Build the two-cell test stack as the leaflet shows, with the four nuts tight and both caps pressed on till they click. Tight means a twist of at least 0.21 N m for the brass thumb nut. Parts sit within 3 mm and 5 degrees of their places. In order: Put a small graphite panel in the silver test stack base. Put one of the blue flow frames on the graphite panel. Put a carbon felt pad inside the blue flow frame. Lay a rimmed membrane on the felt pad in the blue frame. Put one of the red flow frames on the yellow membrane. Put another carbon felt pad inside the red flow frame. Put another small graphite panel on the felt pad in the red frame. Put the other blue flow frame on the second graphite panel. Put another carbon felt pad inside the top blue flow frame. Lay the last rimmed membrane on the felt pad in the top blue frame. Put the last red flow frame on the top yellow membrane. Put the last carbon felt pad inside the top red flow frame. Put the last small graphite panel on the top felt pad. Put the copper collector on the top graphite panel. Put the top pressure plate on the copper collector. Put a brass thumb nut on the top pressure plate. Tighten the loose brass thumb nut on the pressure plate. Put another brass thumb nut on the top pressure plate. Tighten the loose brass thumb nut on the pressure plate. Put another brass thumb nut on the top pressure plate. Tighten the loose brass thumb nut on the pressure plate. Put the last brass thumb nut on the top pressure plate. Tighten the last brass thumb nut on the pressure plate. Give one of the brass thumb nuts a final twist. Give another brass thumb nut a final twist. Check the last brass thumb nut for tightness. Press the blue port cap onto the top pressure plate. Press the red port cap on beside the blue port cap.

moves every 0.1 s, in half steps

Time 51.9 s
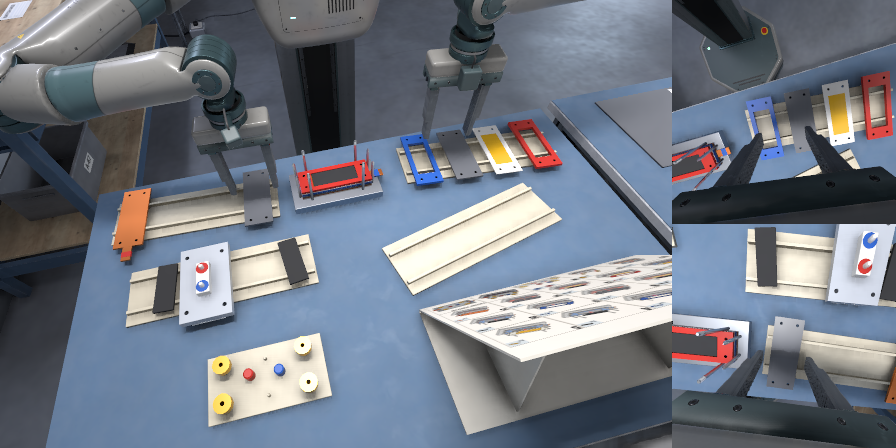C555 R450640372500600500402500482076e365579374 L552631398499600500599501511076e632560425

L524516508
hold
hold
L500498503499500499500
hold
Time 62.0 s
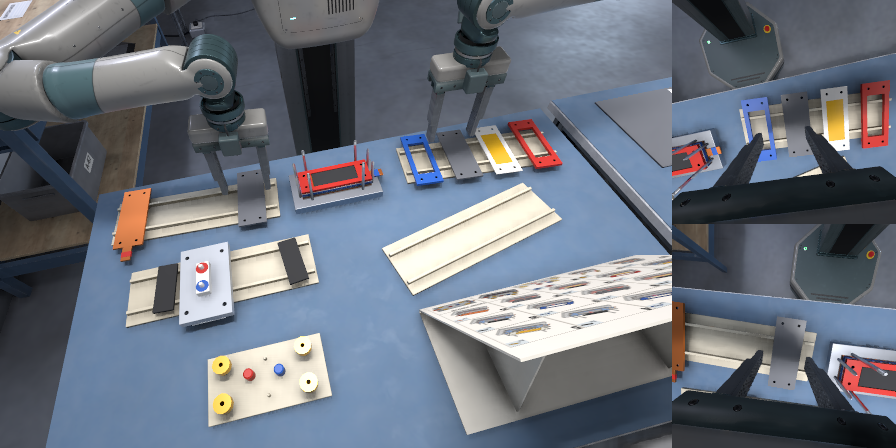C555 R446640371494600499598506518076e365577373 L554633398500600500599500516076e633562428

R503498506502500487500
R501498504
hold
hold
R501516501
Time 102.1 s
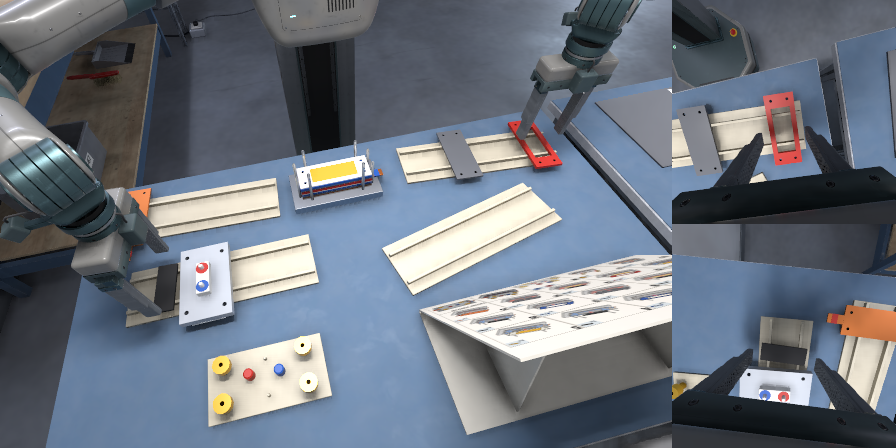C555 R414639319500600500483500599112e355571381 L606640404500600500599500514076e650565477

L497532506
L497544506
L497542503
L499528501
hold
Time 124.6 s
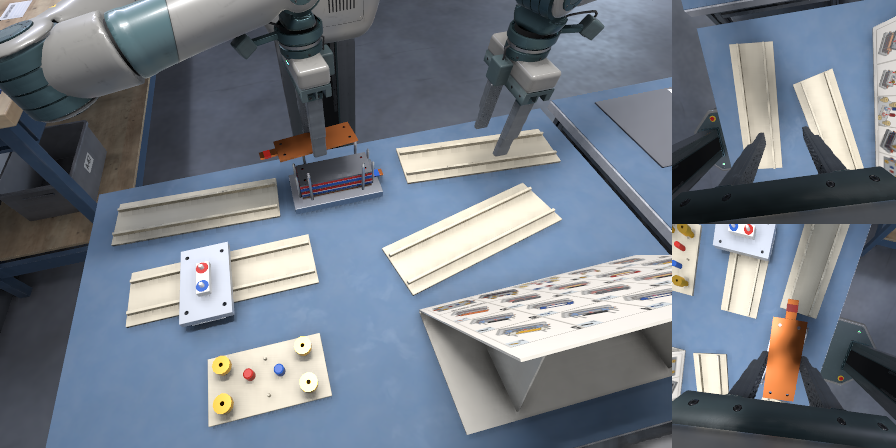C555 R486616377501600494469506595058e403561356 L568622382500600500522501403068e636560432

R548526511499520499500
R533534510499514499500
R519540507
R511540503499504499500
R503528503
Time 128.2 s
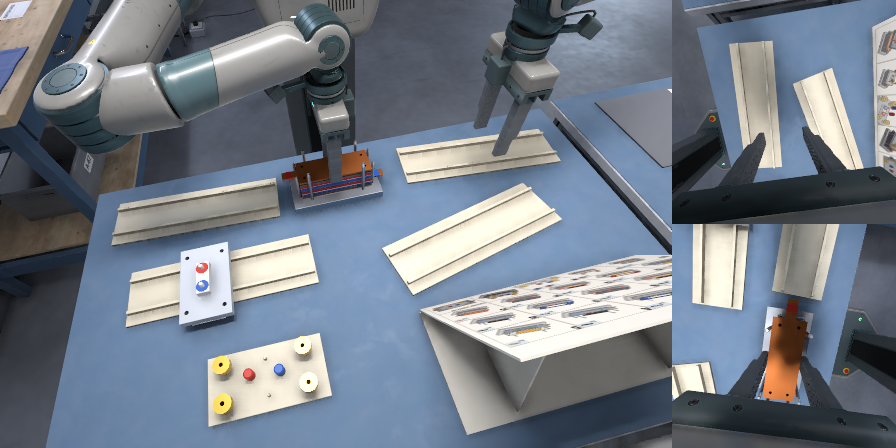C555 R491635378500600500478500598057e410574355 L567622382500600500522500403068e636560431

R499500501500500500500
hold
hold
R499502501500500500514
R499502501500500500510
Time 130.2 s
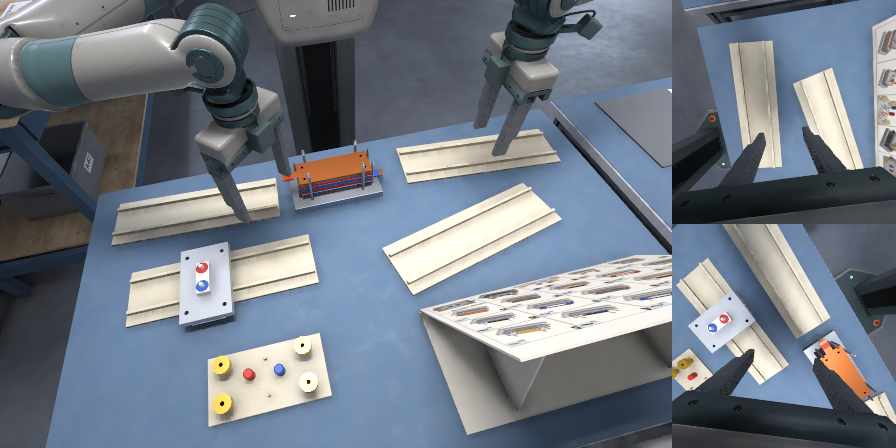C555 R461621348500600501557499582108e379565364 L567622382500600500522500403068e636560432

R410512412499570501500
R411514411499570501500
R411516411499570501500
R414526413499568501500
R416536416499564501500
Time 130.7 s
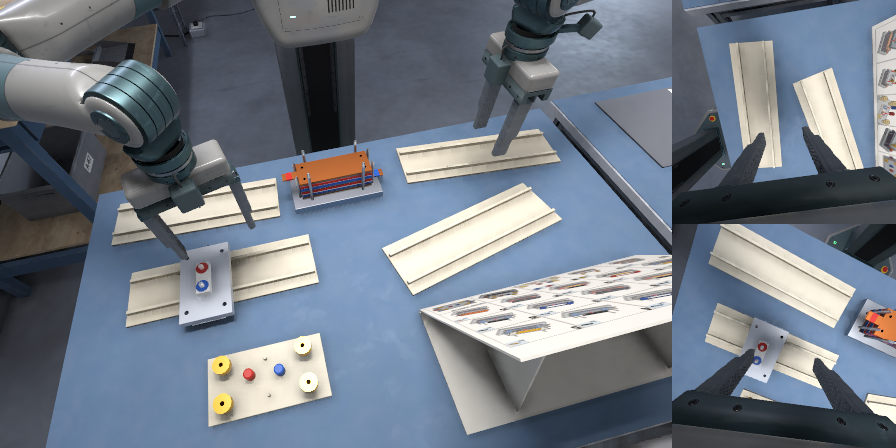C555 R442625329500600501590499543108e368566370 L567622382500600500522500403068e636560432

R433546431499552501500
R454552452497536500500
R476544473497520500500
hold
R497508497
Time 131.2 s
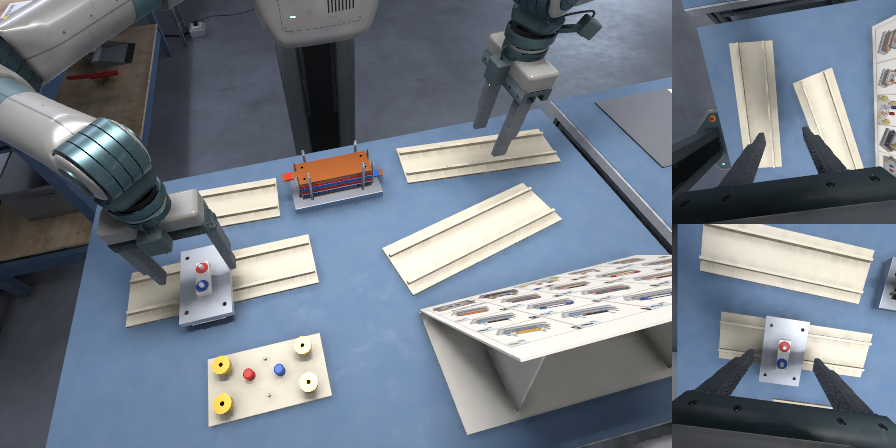C555 R434634320501600501597499523108e366570372 L567622382500600500522500403068e636560432

hold
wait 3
R503498503
hold
R503498503
hold
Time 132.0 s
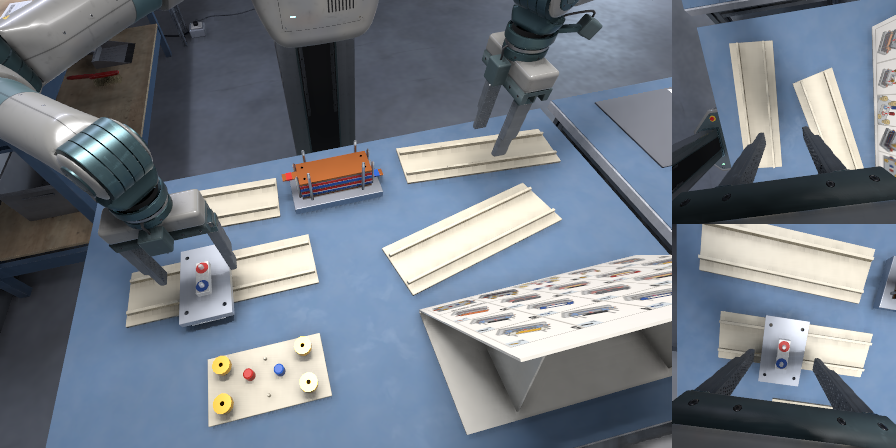C555 R434634320500600500597500523108e366570372 L567622382500600500522500403068e636560431

R501498501
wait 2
R496512504
R493528507
R491540505
R494544503
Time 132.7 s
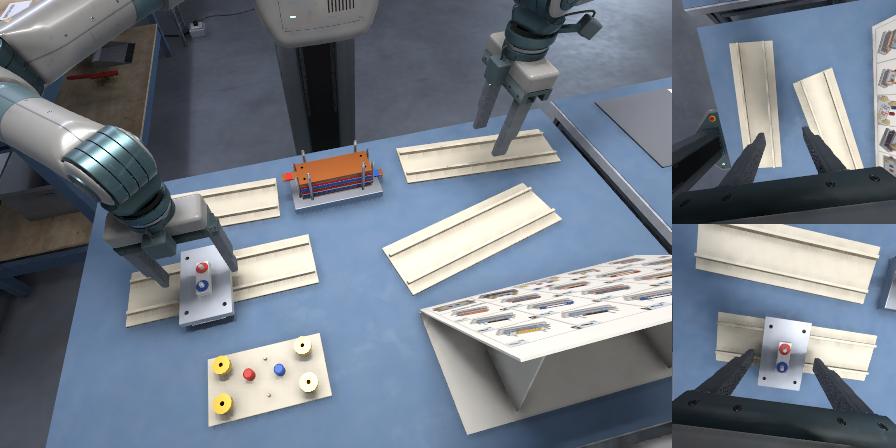C555 R433638321500600500597500523108e365572373 L567622382500600500522500403068e636560431

R497542500
R499538501
R499526501
hold
hold
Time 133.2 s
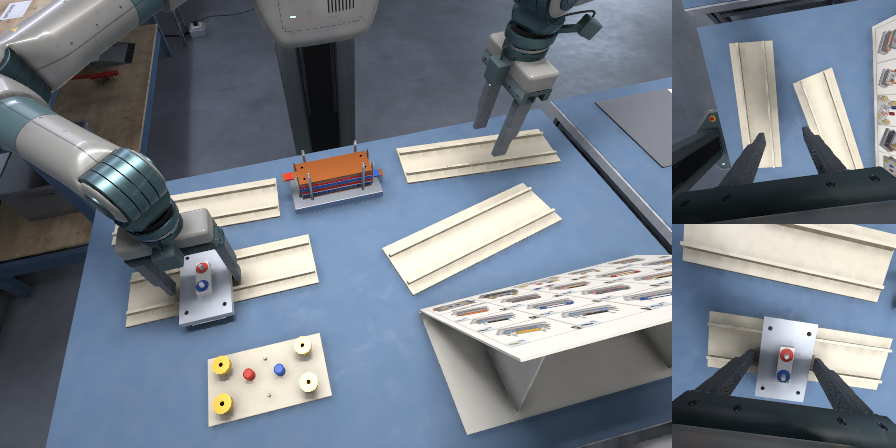C555 R433646321500600500597500523108e365575373 L567622382500600500522500403068e636560431

hold
hold
R504500502
R506500500500500500469
hold
hold
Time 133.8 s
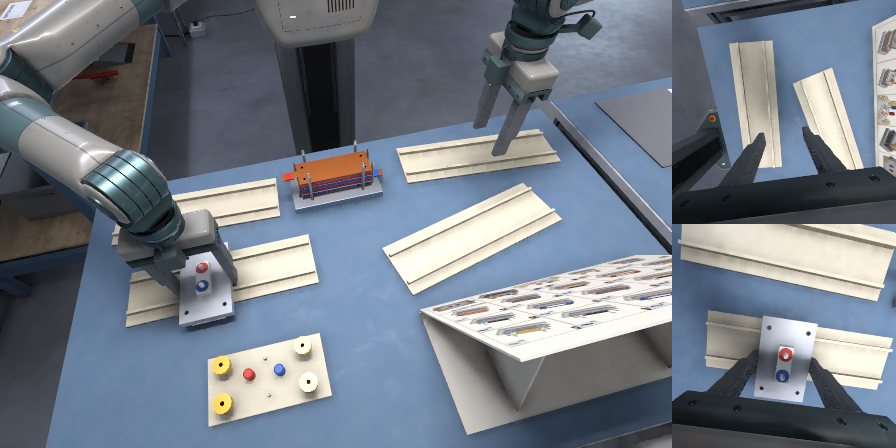C555 R433646320500600500597500523090e366576373 L567622382500600500522500403068e636560431

hold
R500494503
R501470504
R504440507500498500500
R512400516499490501500e506454492
R524380530499480501500e509442489
R544382549500466500500
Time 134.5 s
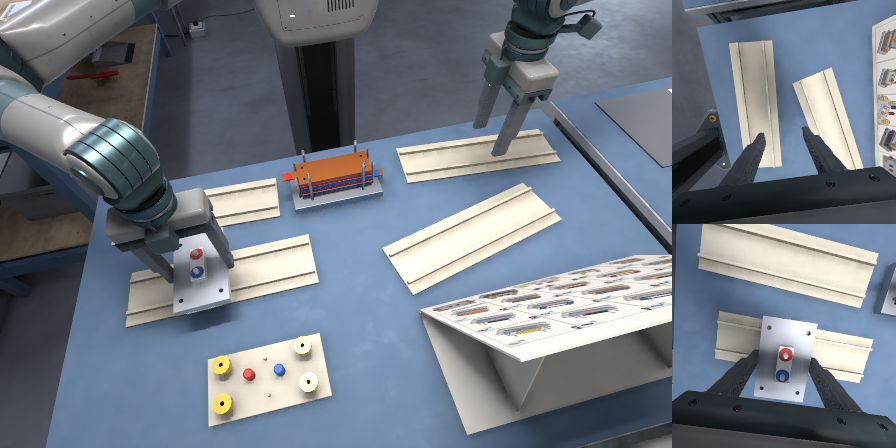C555 R435633323500600500596500528090e366569372 L567621381500600500522500403068e636559432

R563402567500452500500
R581432583500438500500
R593458594500430500500
R598476600501426501500
R600484601501424499500
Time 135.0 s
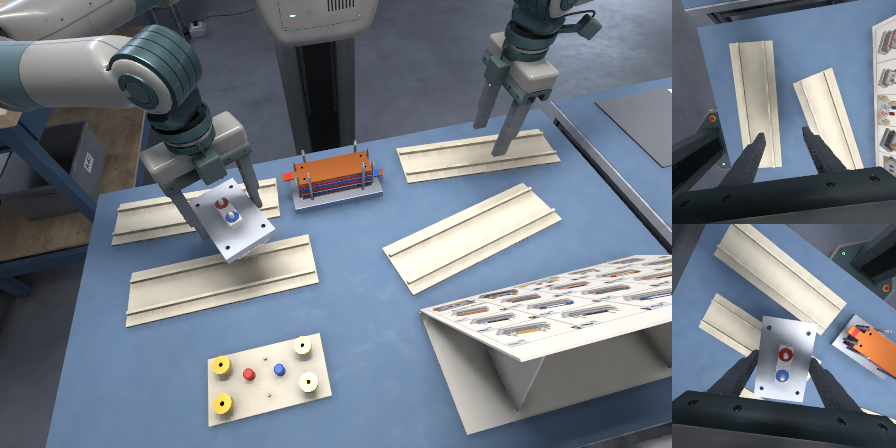C555 R452620339500600499575501566090e372564368 L567622382500600501522501403068e636560432

R598490600501424499500
R600494599501424499500
R598494600503424500500e588494461
R600494601501424501500
R598494600500426500500
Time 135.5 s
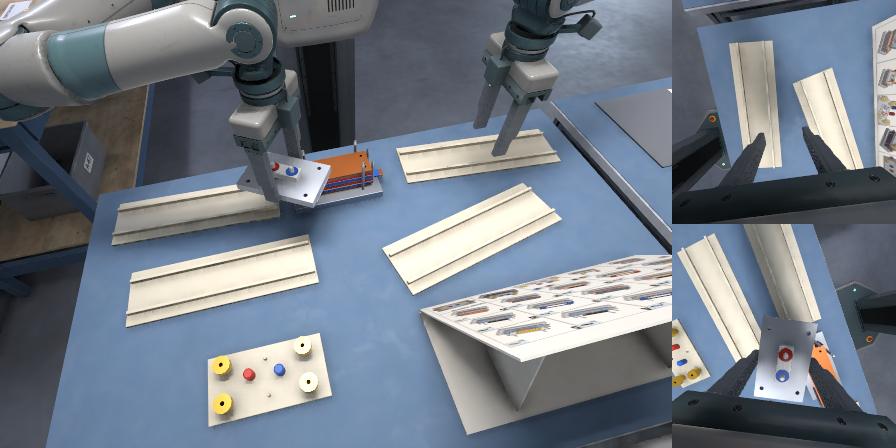C555 R473619360499600500527500596090e389563360 L567622382500600501522500403068e636560431

R593498597501428499500
R579500582501438499500
R562504565501450499500
R543512547501466499500
R529520535501476499500
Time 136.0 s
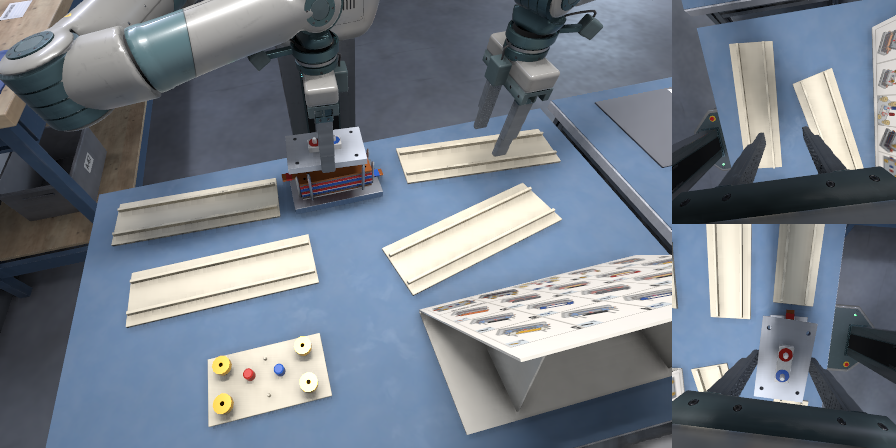C555 R490620377500600500484500599090e409564355 L568622382500600500522500403068e636560431

R514518522
R505508512500494500500
hold
R499496501
hold
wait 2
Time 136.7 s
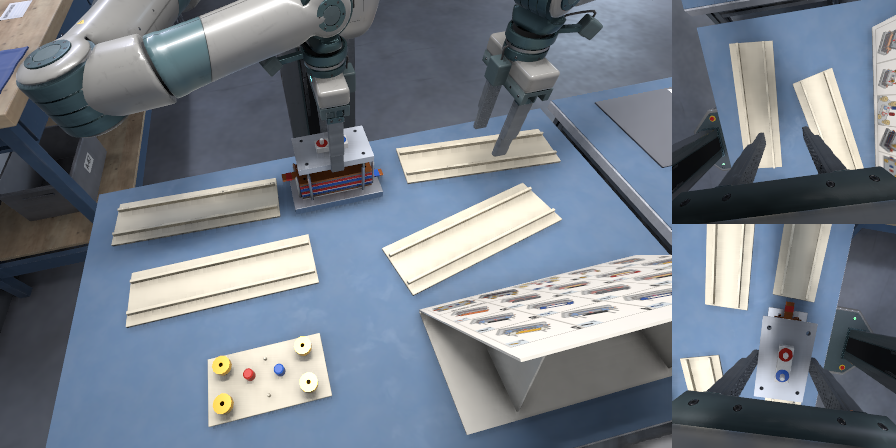C555 R492623379499600500478500598090e411566354 L567622382500600500522500403068e636560432

hold
R496496501
hold
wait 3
R500498500
R500504497499498499500
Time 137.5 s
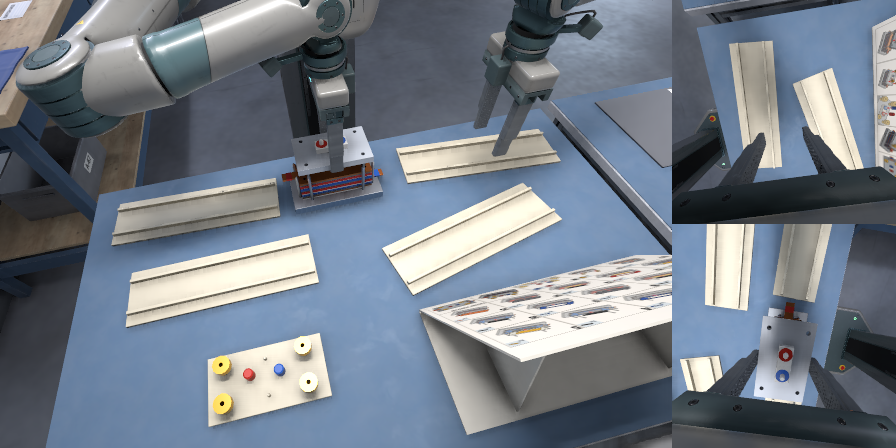C555 R492623379500600500478500598090e411566355 L567622382500600500522500403068e636560432

R499506499
R497506500
R497504503500500500500
R499504501
R499504501
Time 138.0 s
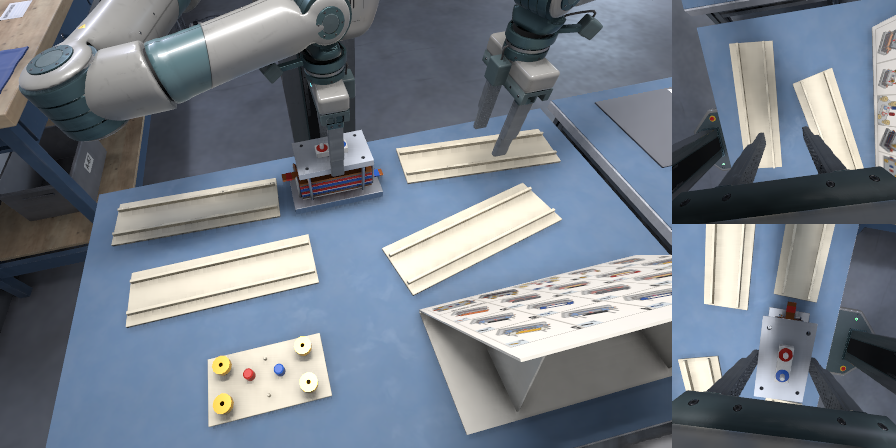C555 R492626378500600500478500597090e411568355 L567622382500600500522500403068e636560432

R499504501
hold
R497498503
hold
hold
R497494500506500497500
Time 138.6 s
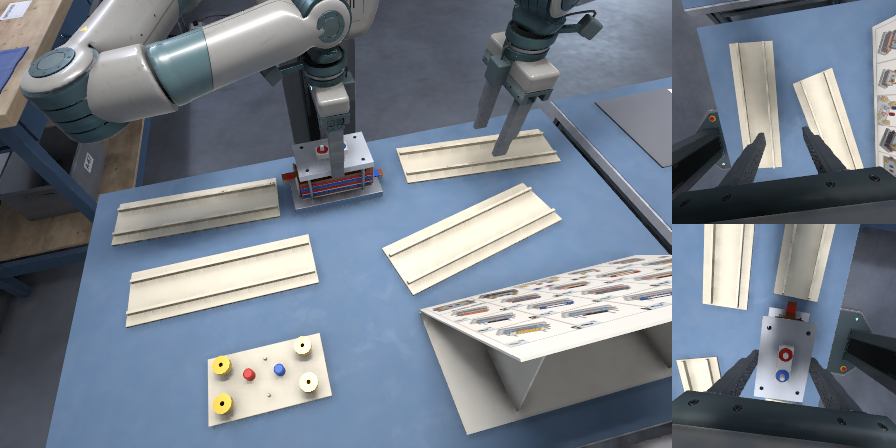C555 R492627378500600500478500597090e411569355 L567622382500600500522500403068e636560432

R496494498510500493500
R496498498510500493500
R494502500
R496508501
R497508500
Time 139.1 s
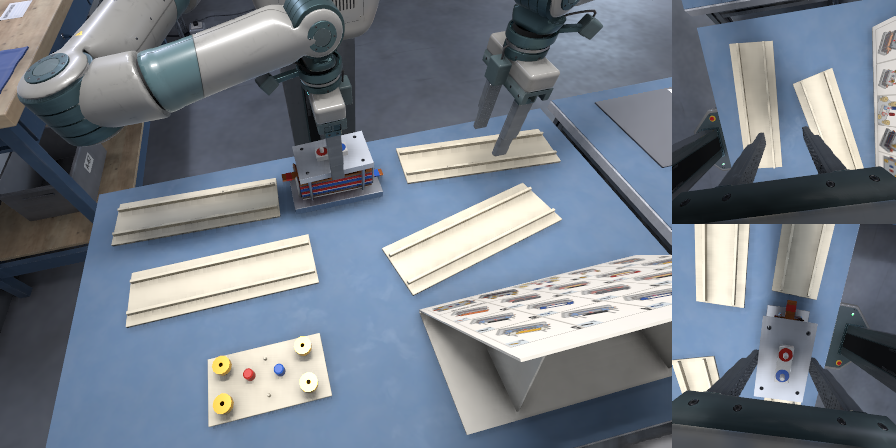C555 R492627378503600506478495597090e407571355 L568622382500600500522500403068e636560432

R497510500
R497510500
R497512500496500501500
R499514499493500504500
R497512500491500505500
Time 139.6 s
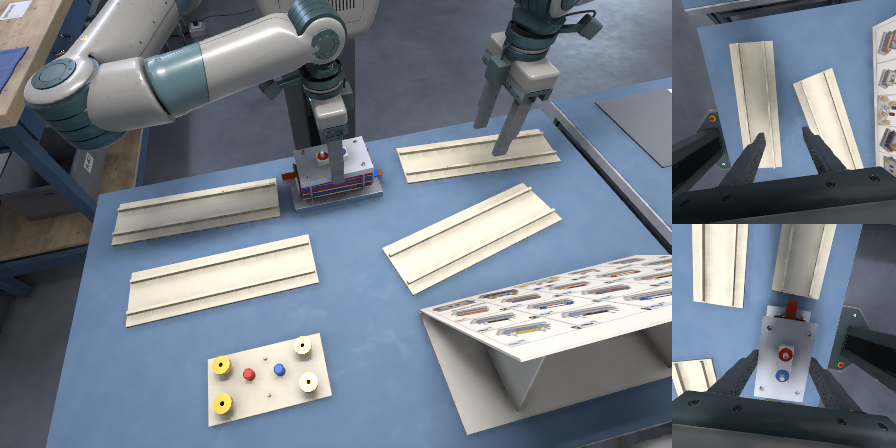C555 R492631378502600504478497598090e408572355 L567622382500600500522500403068e636560431

R497510500491500505500
R497506500
hold
hold
hold
R497500500499500499514
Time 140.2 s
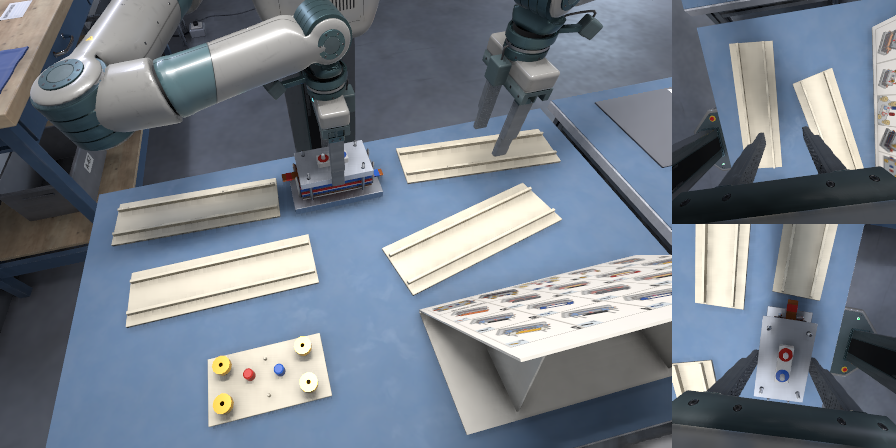C555 R492632378500600501478499598090e410573355 L567622382500600500522500403068e636560431

R497500500499500499512
hold
hold
R497486503
R497460503
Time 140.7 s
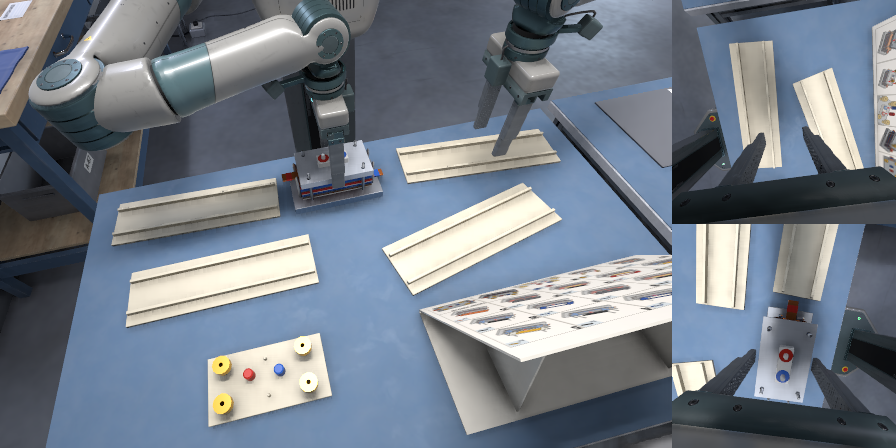C555 R491631378500600500478500598102e410573355 L567622382500600500522500403068e636560431

R500432500500494500500
R506408492500486500500
R517414471499466501460
R534444442499440501460e526462496
R545480419501416501462
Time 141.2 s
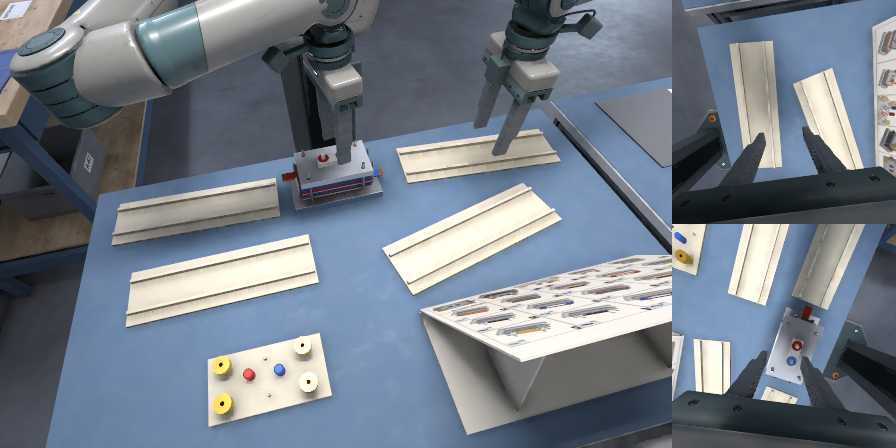C555 R495616372500600500455500589062e413562354 L567622382500600500522500403068e636560431

R552506405501404501500
R552520405500400500500 L499500501
R556526409499400499500
R556528409497400497500
R559528407499398499500
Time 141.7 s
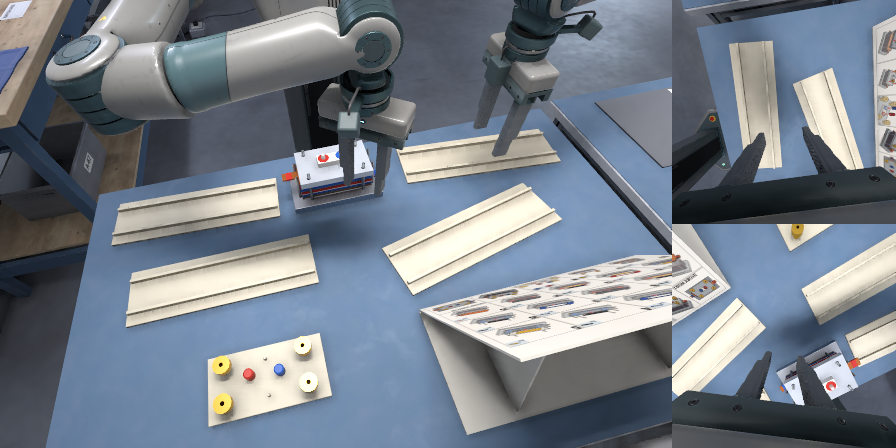C555 R507621352500600501407499536046e422565354 L568622382500600500522500403068e636560432

R557534405497402500500
R553544412497408500500
R540554428496426498500
R525556450497450497500
R513548472496472498500
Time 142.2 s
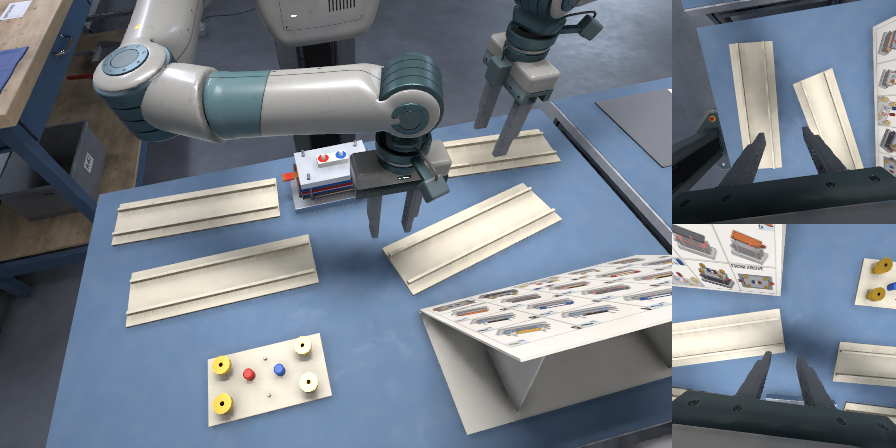C555 R517631336499600501402500480046e434568354 L568622382500600500522500403068e636560432

R503530489
hold
hold
hold
B501500499
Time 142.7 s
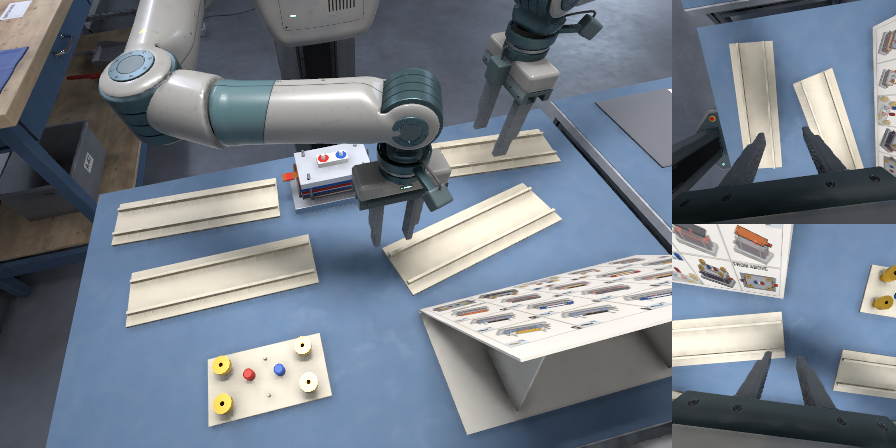C555 R517633335499600500403499477046e435570354 L568622382500600500522500403068e636560432

B507498491
B519494477
R496500496501500499500 B530489462
B538486453
B540486451
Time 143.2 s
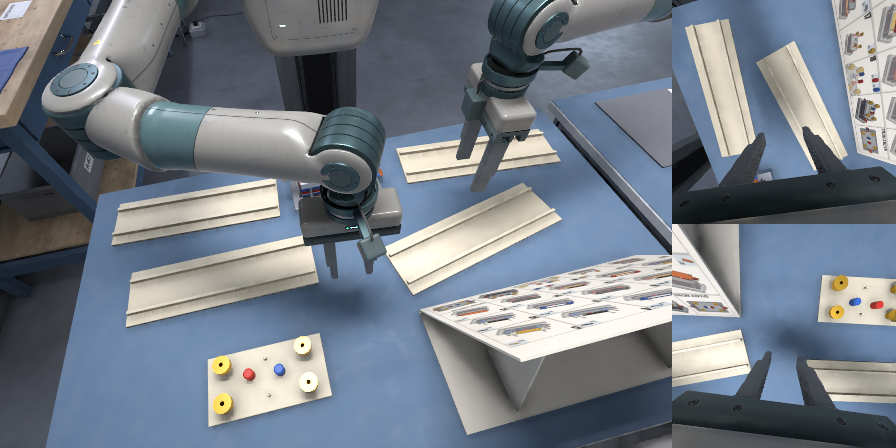C555 R496634316500600500401500489046e419570348 L551622357500600501510501401068e627560403

B536487455
B527490465
B514495481
hold
hold
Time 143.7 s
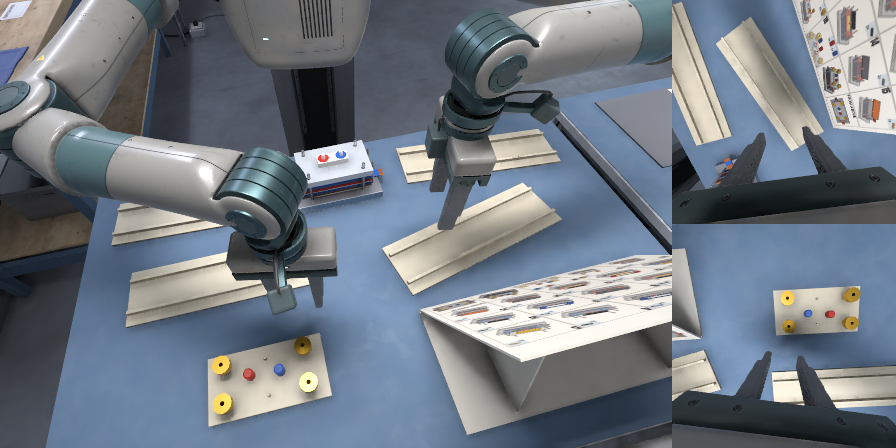C555 R480633306500600500400500498046e402570342 L538622342500600500502500400068e615559377

hold
hold
hold
hold
hold
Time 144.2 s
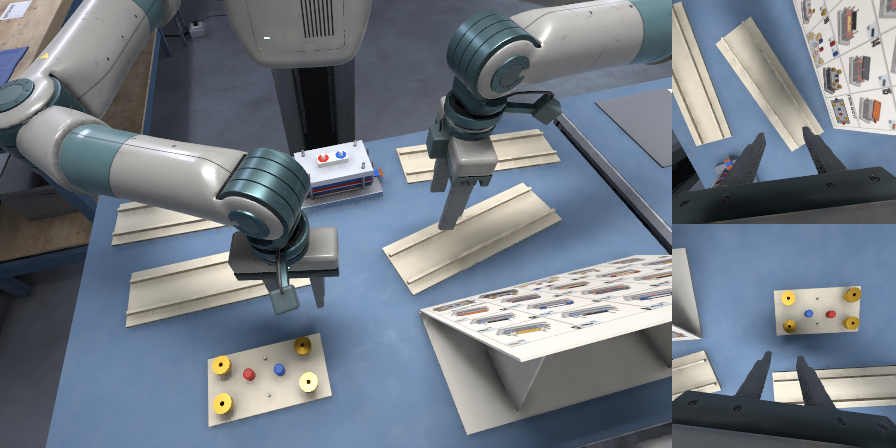C555 R480634306500600500400500498046e403570342 L538622342500600501502501400068e615560377

hold
hold
hold
R499498499
R498498483500502500500
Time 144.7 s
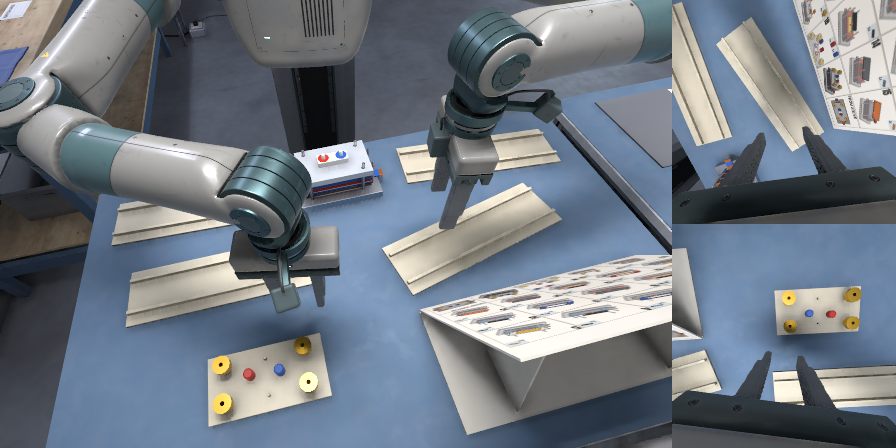C555 R480633306500600500400500498046e403570342 L539622342500600500502500400068e615560377

R498498462500504500500
R497500440500508500500
R495504429500510500500
R495512435
R495518450497506500500
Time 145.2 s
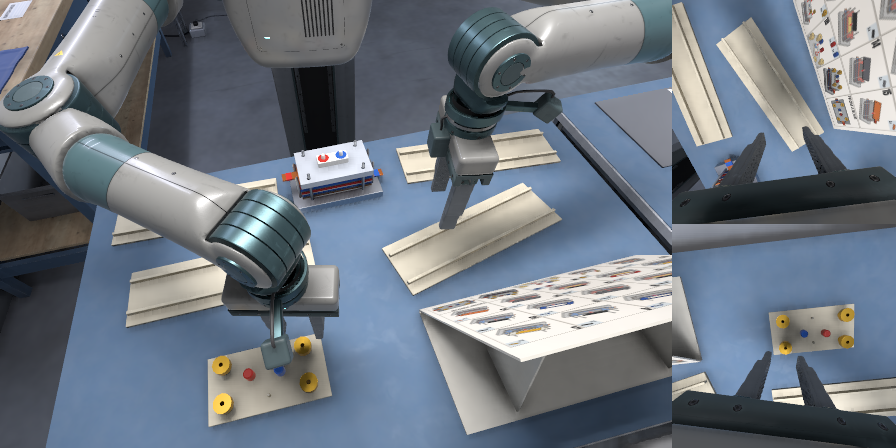C555 R480635293500600501400500503046e409570342 L539622342500600500502500400068e615560377

R497516473
hold
hold
hold
R496518504
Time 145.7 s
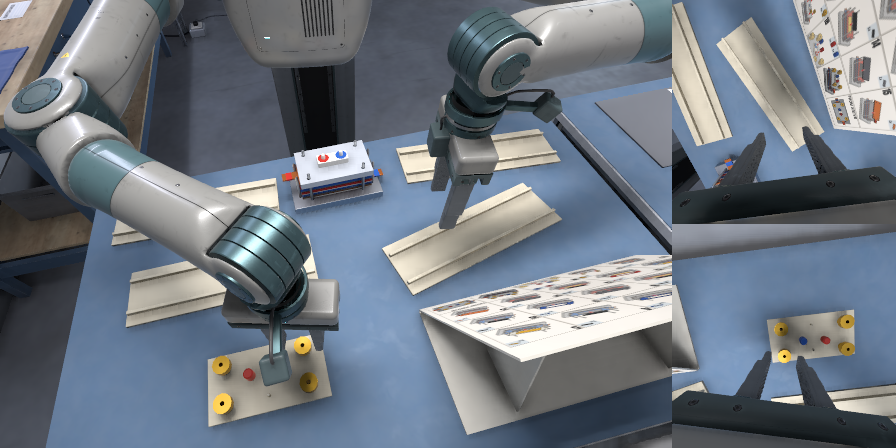C555 R480637290500600500400500504046e411570342 L539622342500600500502500400068e615560377

R495536507
R495548507
R497544506
R498528504
hold
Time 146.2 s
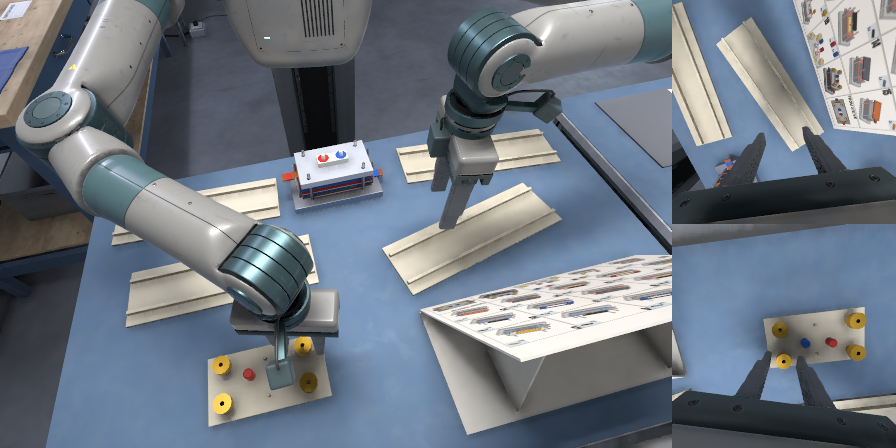C555 R479645291500600500400500504046e411575342 L539622342500600500502500400068e615560377

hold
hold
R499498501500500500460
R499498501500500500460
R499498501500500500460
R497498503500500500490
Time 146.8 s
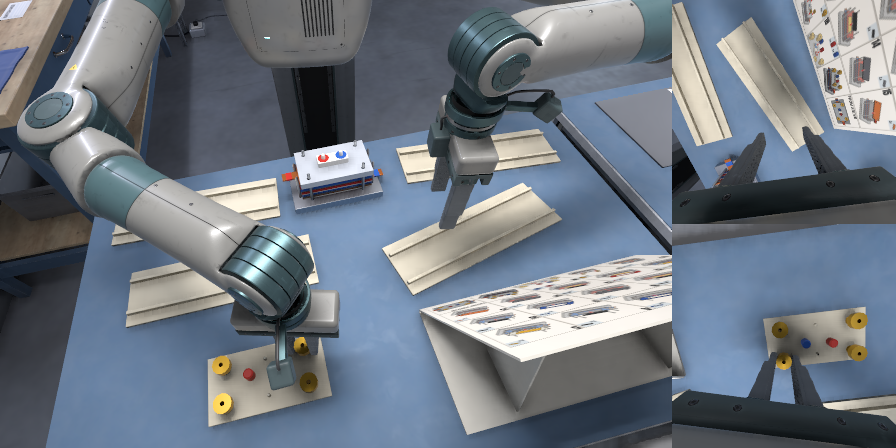C555 R479645291500600500400500504026e411575342 L539622342500600500502500400068e615560377

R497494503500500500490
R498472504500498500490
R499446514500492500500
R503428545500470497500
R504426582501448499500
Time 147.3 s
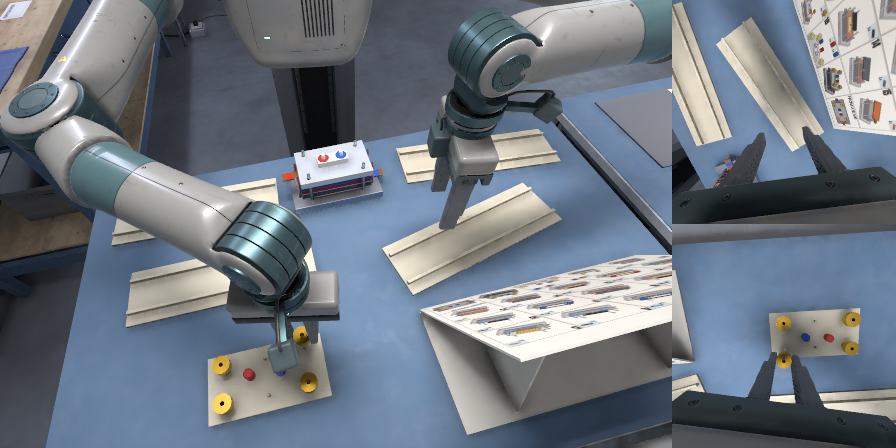C555 R480637295500600499400500494027e409572342 L539622342500600500502501400068e615560377

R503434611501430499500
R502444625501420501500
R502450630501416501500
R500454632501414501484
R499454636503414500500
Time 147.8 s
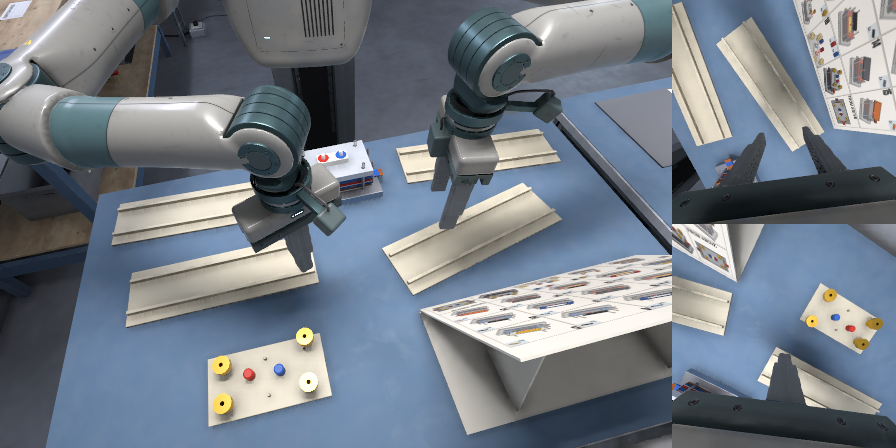C555 R481626321500600498421499439000e399566343 L539622342500600500502500400068e616560377

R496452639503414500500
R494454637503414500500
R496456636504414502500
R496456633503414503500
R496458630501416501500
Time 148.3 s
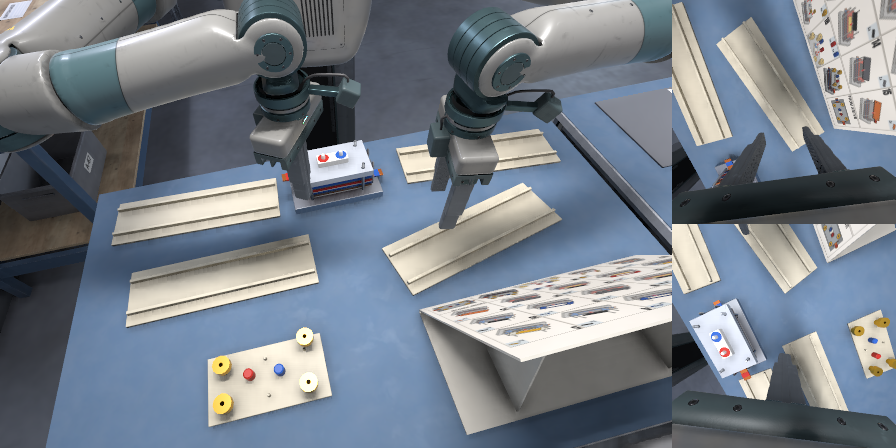C555 R480616349500600499472499404000e396561343 L539622342500600500502500400068e616560377

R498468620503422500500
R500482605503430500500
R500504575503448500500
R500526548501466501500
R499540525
